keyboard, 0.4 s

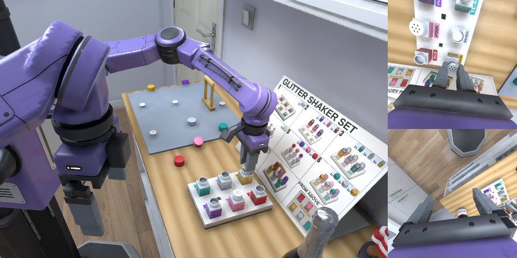R -130 331 279, 0 100 0, 9 0 100, 94. L 160 559 601, 0 100 0, -32 0 95, 24. Base. Camera 654, 0 59 81, 100 -1 0

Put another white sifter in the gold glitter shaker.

L> f7 x10
